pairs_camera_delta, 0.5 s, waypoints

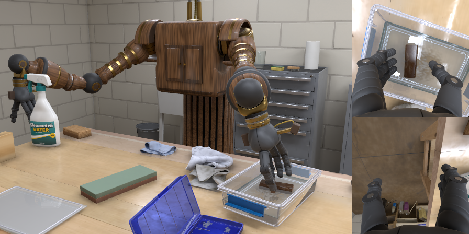R -613 17 1470, 1 97 25, 86 12 -49, 126, tips 0 -75 145, 23 74 147, 0 74 147, -23 74 147. L 262 158 940, 33 94 11, -44 26 -86, 72, tips 0 51 145, 23 -39 147, 0 -38 147, -23 -38 147. Camera 436, -1 -97 -25

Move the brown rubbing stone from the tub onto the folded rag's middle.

R: rotation rx=+0.0 ry=+0.1 rz=+0.0 | L: position x=+0 y=+21 z=+5 grip=-18 thumb thumb_x=+0 thumb_y=-10 thumb_z=+0 index index_x=+0 index_y=+9 index_z=+0 middle middle_x=+0 middle_y=+7 middle_z=+0 ring ring_x=+0 ring_y=+7 ring_z=+0
